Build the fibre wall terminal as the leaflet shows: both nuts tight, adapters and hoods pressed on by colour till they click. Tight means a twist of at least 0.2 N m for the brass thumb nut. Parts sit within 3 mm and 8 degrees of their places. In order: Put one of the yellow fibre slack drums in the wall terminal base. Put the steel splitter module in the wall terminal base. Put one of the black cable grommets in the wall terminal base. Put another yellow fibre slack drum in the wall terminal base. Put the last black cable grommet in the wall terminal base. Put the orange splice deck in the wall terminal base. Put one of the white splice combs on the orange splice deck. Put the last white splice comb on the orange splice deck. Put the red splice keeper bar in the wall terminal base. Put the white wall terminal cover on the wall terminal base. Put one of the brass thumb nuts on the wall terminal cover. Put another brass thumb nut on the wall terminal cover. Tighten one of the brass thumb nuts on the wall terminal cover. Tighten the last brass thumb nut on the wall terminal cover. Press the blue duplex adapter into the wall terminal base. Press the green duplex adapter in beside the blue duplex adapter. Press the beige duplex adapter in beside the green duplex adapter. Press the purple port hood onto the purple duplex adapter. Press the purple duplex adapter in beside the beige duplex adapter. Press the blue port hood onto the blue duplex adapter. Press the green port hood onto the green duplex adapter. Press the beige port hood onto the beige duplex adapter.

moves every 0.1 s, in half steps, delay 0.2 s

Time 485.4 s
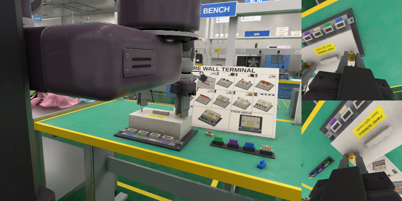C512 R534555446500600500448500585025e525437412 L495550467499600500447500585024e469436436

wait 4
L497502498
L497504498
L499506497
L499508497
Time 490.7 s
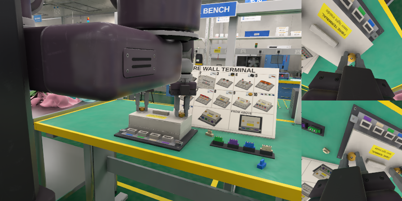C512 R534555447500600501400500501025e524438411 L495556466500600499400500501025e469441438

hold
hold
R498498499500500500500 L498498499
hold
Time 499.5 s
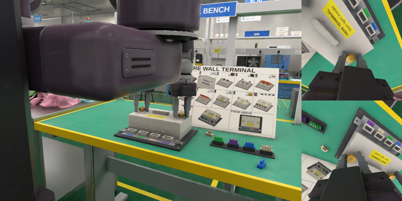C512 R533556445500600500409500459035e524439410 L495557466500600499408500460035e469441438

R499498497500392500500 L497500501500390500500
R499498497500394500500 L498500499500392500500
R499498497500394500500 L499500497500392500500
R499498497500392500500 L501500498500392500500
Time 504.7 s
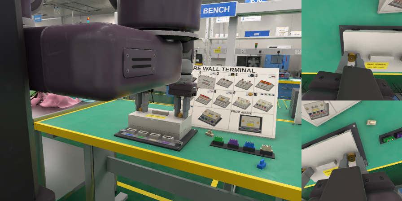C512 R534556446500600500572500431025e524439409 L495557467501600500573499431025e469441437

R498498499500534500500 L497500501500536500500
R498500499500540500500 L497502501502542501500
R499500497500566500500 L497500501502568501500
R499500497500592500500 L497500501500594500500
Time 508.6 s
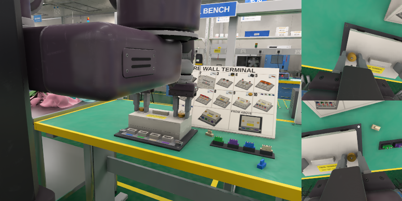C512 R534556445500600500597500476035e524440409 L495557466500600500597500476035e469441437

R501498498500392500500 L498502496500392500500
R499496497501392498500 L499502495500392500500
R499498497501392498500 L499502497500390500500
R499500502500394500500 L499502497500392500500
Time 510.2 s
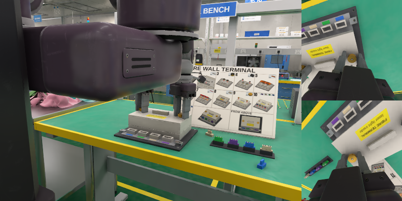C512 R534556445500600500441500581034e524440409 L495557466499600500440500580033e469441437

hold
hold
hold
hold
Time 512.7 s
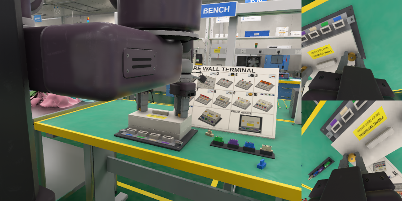C512 R533556446500600499461501592025e523440409 L495556467500600500462500592025e469441437

R500498500501608498500 L498500499500608500500
R499498497500610500500 L498500499500608500500
R499498497500608500500 L498500499500608500500
R498498496500608500500 L498500499500608500500
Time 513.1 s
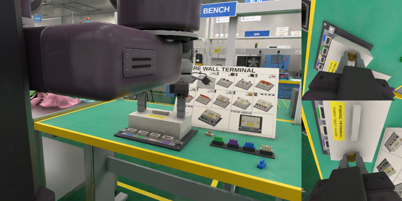C512 R533556446500600500542500591025e523440409 L495556467499600500541500591025e469441437

R498500496500606500500 L498498499500606500500
R499500497500608500500 L498498499500608500500
R499500497500610500500 L498498499500610500500
R498498496500608500500 L498498499500608500500
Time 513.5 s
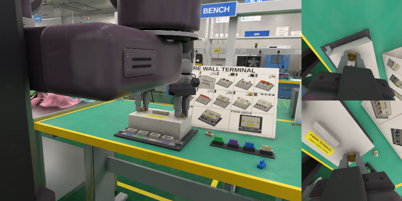C512 R534556446500600500595500531025e523440409 L495556467500600500595500532025e469441437

R498498496499606502500 L498498499500608500500
R498498496499608502500 L498498499500608500500
R498498496500608500500 L500498500500606500500
R495498497500608500500 L500498500500606500500
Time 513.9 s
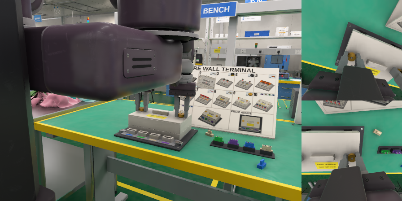C512 R534556446500600500587500451025e524440409 L495556467500600500587500451025e469441437

R495498497500608500500 L500498500500608500500
R495498497500608500500 L498498499501610498500
R496500500502608501500 L498498499501608498500
R496500500502608501500 L501498498500608500500
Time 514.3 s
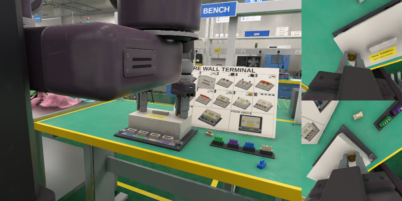C512 R534556446500600500523500403025e524440409 L495556467500600500524500403025e469441437

R496500500500608500500 L501498498500608500500
R496500500500608500500 L501498498500608500500
R496498500502608501497 L501498498500608500500
R496498500502608501500 L501498498500610500500
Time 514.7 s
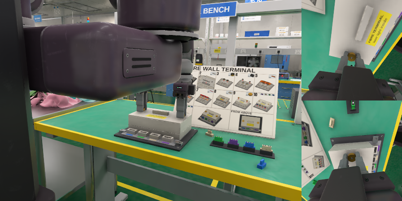C512 R534556446501600500444500417025e523440409 L495556467500600499445500416025e469441437

R497500498502608501500 L501498498501608498500
R497500498500608500500 L501498498501608498500
R497500498500584500500 L501498498500584500500
R497500498500538500500 L501498498500540500500
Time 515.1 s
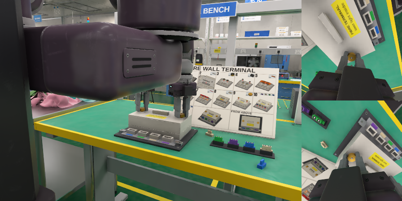C512 R534556446500600500403500475025e523440409 L495556467500600500403500474025e469441437

R497500498500510500500
hold
hold
R497500498500452500510 L501498498501452498510
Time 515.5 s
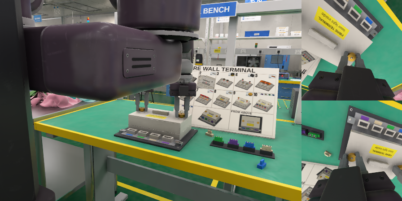C512 R534556446501600500400501503025e523440409 L495556467499600500400499502025e469441437

R497498498500406500500 L499498497501406498500
R497498498500392500500 L499498497500392500500
R500496500502390501500 L499496497500390500500
R500496500499392502500 L499496497500392500500
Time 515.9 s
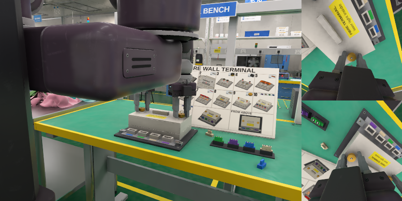C512 R533556446501600500413501450035e523440409 L495556467500600500414500449035e469441437

R500498500500392500500 L498498496500394500500
R499498497500392500500 L498500499500394500500
R499498497500394500500 L500498500500392500500
R499498497500392500500 L498498499500392500500
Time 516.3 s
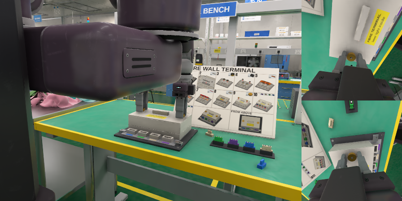C512 R533556446500600500478500402035e523440408 L495556466500600500478500402035e469441437

R498498499500392500500 L498498499500394500500
R498498499500392500500 L498498499500392500500
R498498499500392500500 L501500498500392500500
R499498497500394500500 L499500497500394500500
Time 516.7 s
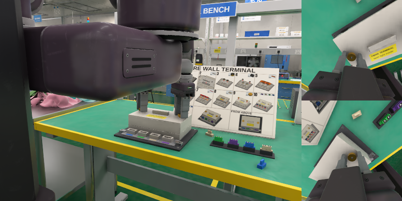C512 R533556446500600500557500418035e523440408 L495556467500600500557500418035e469441437

R499498497500394500500 L498498499500392500500
R499498497500392500500 L498498499501392498500
R501500498500392500500 L498498499501394498500
R501500498500392500500 L498498499500392500500
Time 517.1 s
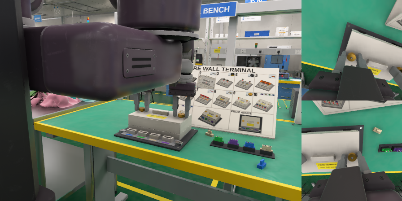C512 R533556446499600500599501485035e524440408 L495556467500600500599500486035e469441437

R498498499500392500500 L499498497500392500500
R498498499501392498500 L499498497500392500500
R499498497501392498500 L499498497500392500500
R499498497500394500500 L498498499500392500500
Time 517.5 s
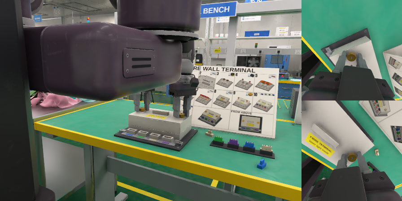C512 R534556446500600500578500563035e524440408 L495556467500600500578500563035e469441437

R498498499500392500500 L498498499500392500500
R498498499500392500500 L499498497500392500500
R498498499500392500500 L501498498500392500500
R499498497501394498500 L501498498502394501500
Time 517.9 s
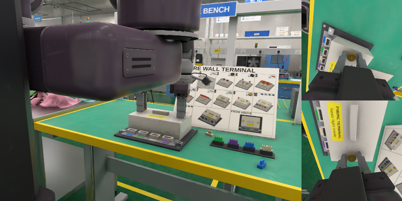C512 R533556446500600499507501600035e523440408 L495556467499600500506500600035e469441437

R499498497501400498500 L498498499502402501500
R499498497500438500500 L499498497501438498500
R498498499500480500500 L499498497501478498500
hold
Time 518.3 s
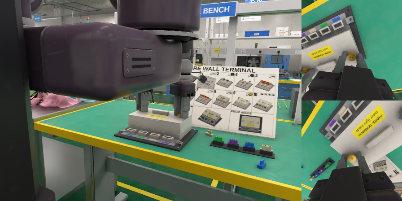C512 R533556446500600500443501582035e523440408 L495556467500600500443500582035e469441437

hold
R499498497500500500465 L498498499500502500465
hold
hold
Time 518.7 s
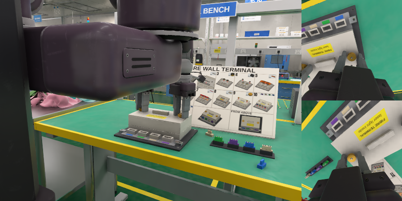C512 R533556446501600499442501581026e523440408 L495556467500600500442500581025e469441437

hold
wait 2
R498496499502508501500 L499498497500506500500
R498496499502546501500 L499498497500544500500
R498496499500586500500 L499500497500586500500
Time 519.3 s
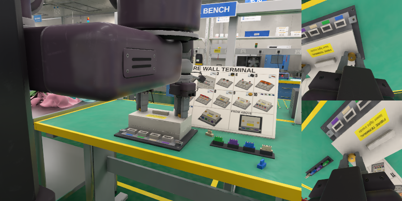C512 R533556446500600500444501583025e523440408 L495556467500600500443500582024e469441437

R498496499500604500500 L499500497500606500500
R499496497500606500500 L499498497500608500500
R499496497500608500500 L499498497500606500500
R501496498500608500500 L499498497500606500500
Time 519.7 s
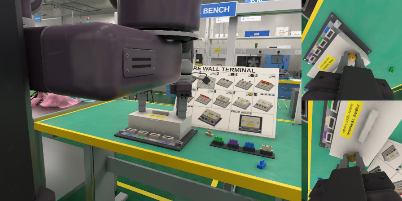C512 R533556446500600500503500600025e523440408 L495556467500600500503500600024e469441437

R499496497500606500500 L499498497500608500500
R500496496500608500500 L499498497500608500500
R500498496500608500500 L499498497500608500500
R500498496500608500500 L499498497500608500500
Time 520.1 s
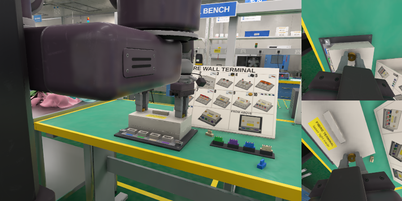C512 R534556446500600500582500558025e523440408 L495556467500600500581500558024e469441437

R500498496500608500500 L499498497500608500500
R499498495500608500500 L499498497500608500500
R499498495500608500500 L499500497500606500500
R496498495500608500500 L499500497500606500500
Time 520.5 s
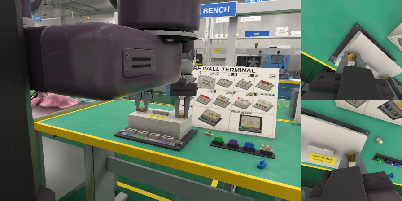C512 R534556446500600500598500479025e524440408 L495556467500600500598500480024e469441437

R496496495500606500500 L499500497500608500500
R496496495499606502500 L499500497500608500500
R496496495499608502500 L499500497500608500500
R495496497499608502500 L499500497500608500500
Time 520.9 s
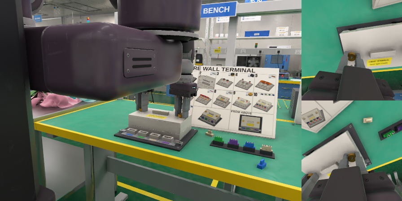C512 R534556446500600500551500414025e524440408 L495556467500600500552500415024e469441437

R495496497500608500500 L499500497500608500500
R494498499500606500500 L499498497500606500500
R494498499500606500500 L500498496500606500500
R496498500502608501500 L500498496500608500500
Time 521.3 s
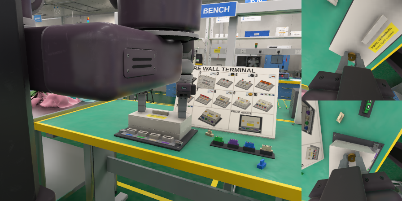C512 R534556446501600500472500404025e523440408 L495556467500600500473500404024e469441437

R496498500502608501500 L499498497500608500500
R496498500502602501500 L499498497498604499500
R498498499500472500500 L498498499500472500500
hold
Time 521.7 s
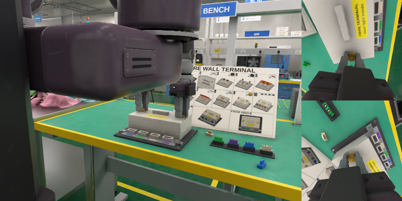C512 R534556445500600500411500453025e523440408 L495556466500600499412500453026e469441437

R499498497
hold
hold
R499498497500546500500 L499498497500546500515
R498498499500590500500 L499498497500592500512
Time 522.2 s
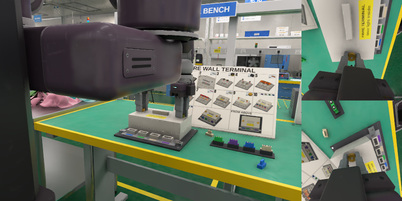C512 R534556446500600500430500429025e523440408 L495556467500600500431500428024e469441437

R498498499500606500500 L499498497500606500500
R499498497500496500500 L499498497500496500500
hold
hold
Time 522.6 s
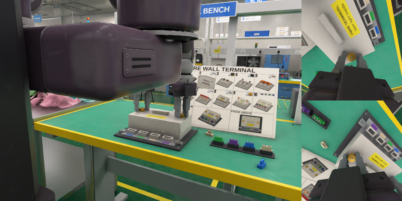C512 R534556446500600499404500473026e524440408 L495556466500600500404500472036e469441437

hold
hold
R498498499500500500514 L498498499500500500503
R498498499500500500511
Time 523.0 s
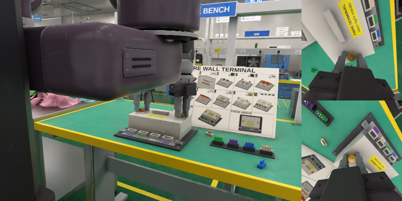C512 R534556445500600499411500454025e524440408 L495556466500600500411500454036e469441437

L498498499500500500496
hold
R501498498500498500500
R499498497500478500500 L501498498500478500500
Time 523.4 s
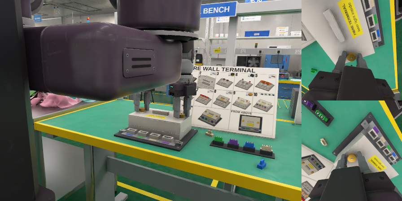C512 R534556445500600499411500454036e523440408 L495556466500600500411500454035e469441437

R498498499500448500500 L501498498500448500500
R498498499500452500500 L498498499500452500500
L498498499500478500500
R498498499500496500500
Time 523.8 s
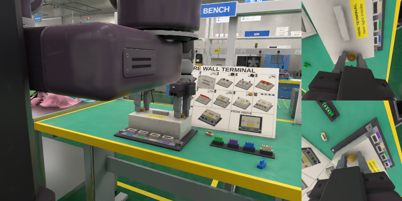C512 R534556445500600499426500432036e523440408 L495556466500600499427500432035e469441437

hold
R499498497502500501465 L498498499500500500465
hold
hold
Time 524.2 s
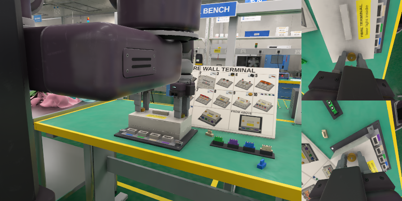C512 R534556446500600500428500431025e524440408 L495556467500600499428499430034e469441437

L499498497
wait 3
R499500497498510499500 L499498497501510498500
R499500497498524499500 L499498497500524500500
R499500497500532500500 L498498499502534501500
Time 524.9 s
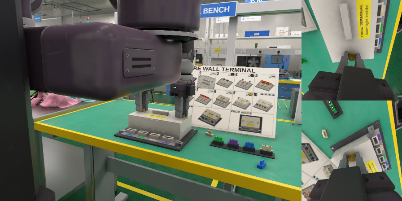C512 R534556446500600500427500431025e523440408 L495556467500600499428500431024e469441437

R499500497500534500500 L498500499502536501500
R499498497500534500500 L498500499500534500500
R499498497500534500500 L499498497500534500500
R499498497500534500500 L499498497500534500500
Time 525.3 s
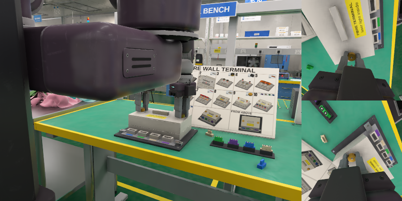C512 R534556445500600499413500450025e524440408 L495556467500600500414500449025e469441437

R499498497501534498500 L500498500500534500500
R499498497501536498500 L500498500500534500500
R498498499500536500500 L501500498500534500500
R500500500500524500500 L501500498500524500500
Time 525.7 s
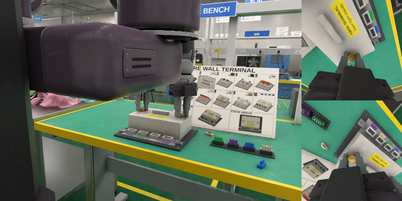C512 R534556445501600500404500473025e523440408 L495556467500600500404500473025e469441437

R500500500500510500500
L500498500501504498500
hold
R501500498500500500515 L501498498500502500514
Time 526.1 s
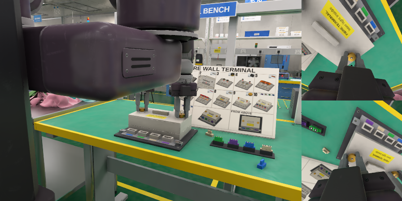C512 R534556445500600499401500487025e524441408 L495556466499600500401499485025e469441437

R501500498500500500513
hold
hold
hold
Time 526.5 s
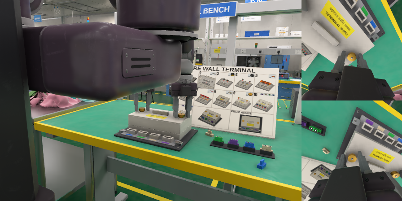C512 R534556445500600499401500487038e524441408 L495556467500600500401500486039e469441437

hold
R498498499500500500462
R498498499 L498500499
hold
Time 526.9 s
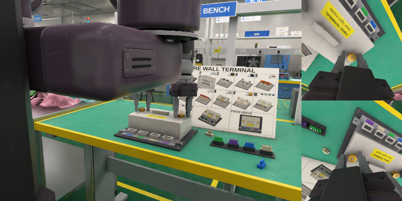C512 R534556445500600499401500487027e524441408 L495556466500600500401500486039e469441437

hold
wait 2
R500498500503504499500
R500498500503514499500
R500496500500524500500
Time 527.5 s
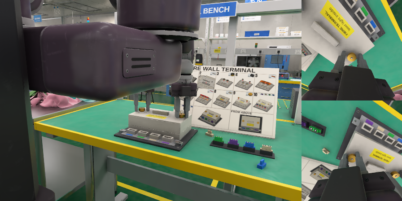C512 R534556445500600499401500487025e524441408 L495556467500600500401500486039e469441437

R500496500500528500500
R501498498500526500500
R499498497500518500500
R499498497500514500500
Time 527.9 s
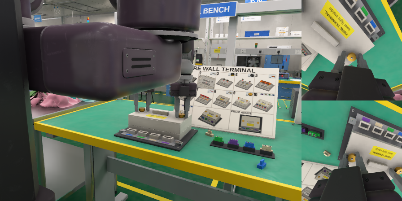C512 R534556445500600500400500501025e524441408 L495556467500600500401500486039e469441437

R501498498500510500500
R499498497500496500500
hold
hold
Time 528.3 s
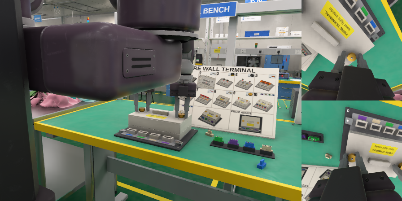C512 R534556445500600499401500511025e524441408 L495556467500600500401500486039e469441437

hold
hold
R501498498500498500515
R501498498500498500514
hold
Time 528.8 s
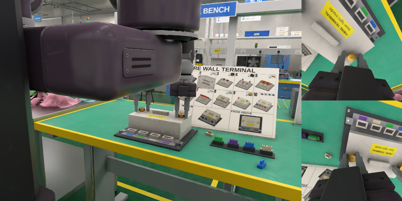C512 R534556445500600499400500509025e524441408 L495556467500600500401500486039e469441437

hold
hold
hold
R499476497 L498476496
R510456492500494500500 L490456501
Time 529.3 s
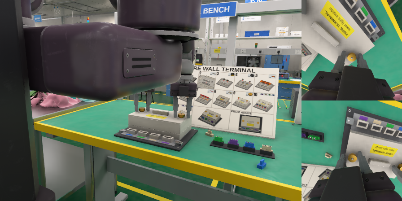C512 R534556445500600499400500508039e524441408 L495556467500600500401500486039e469441437

R546464469500468500500 L455460520
R585486448500442500500 L419474542
R603508436500430500500 L403490554
R610522433498426499500 L399502556
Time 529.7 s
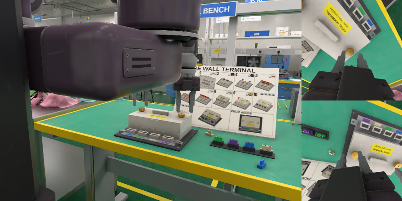C512 R541550441500600500400500491039e530434403 L488549470500600500401500486039e462434439

R614526430498424499500 L395504559
R612524429499426497500 L391504558
R608524429499428497500 L388504559
R600526434499434497500 L389504557
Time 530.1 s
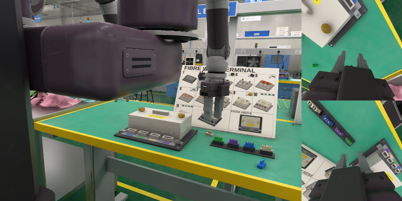C512 R565554427499600499420499440039e547438396 L466549482500600500401500486039e448435447

R581524446498456499500 L398506553
R559520463500478500500 L411508547
R530516481501490498500 L437504532
R510510492 L459502518
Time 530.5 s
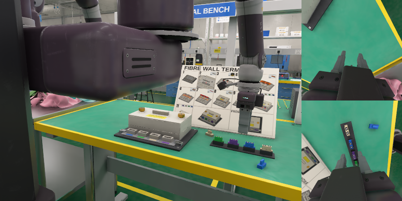C512 R584559415500600499449499414039e557443389 L446550493500600499401500486039e437437452

R502504497 L480500507
hold
hold
hold
